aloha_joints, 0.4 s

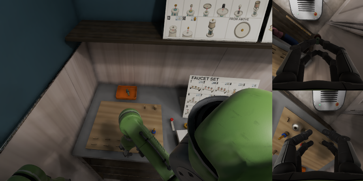R joints -10 -63 78 97 59 -146 -22, 300 -160 948, -1 0 -100, 0 100 0, 25, tips 18 -21 147, 18 20 147, -18 20 146, -18 -21 147. L joints -10 -64 78 98 121 146 41, 298 160 951, 0 0 -100, 0 100 0, 2, tips 19 9 146, 18 -10 146, -18 -6 146, -18 5 146. Torso joints 764. Base. Head -34 47. Camera 97 -45 1610, 56 -38 -73, -56 -83 0
[-0.170, -1.119, 1.357, 1.718, 2.114, 2.552, 0.713, 0.02, 0.019, 0.009, 0.146, 0.018, -0.010, 0.146, -0.018, -0.006, 0.146, -0.018, 0.005, 0.146, -0.170, -1.107, 1.364, 1.688, 1.021, -2.548, -0.381, 0.20, 0.018, -0.021, 0.147, 0.018, 0.020, 0.147, -0.018, 0.020, 0.146, -0.018, -0.021, 0.147, 0.764, 0.000, 0.000, 0.000, -0.595, 0.821]

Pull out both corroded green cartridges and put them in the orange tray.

[-0.169, -1.120, 1.358, 1.716, 2.113, 2.553, 0.712, 0.00, 0.019, -0.008, 0.138, 0.018, 0.014, 0.134, -0.018, 0.016, 0.133, -0.018, -0.018, 0.132, -0.171, -1.107, 1.364, 1.688, 1.021, -2.548, -0.381, 0.20, 0.018, -0.022, 0.147, 0.018, 0.021, 0.147, -0.018, 0.020, 0.146, -0.018, -0.021, 0.147, 0.764, 0.008, 0.006, -0.187, -0.595, 0.821]
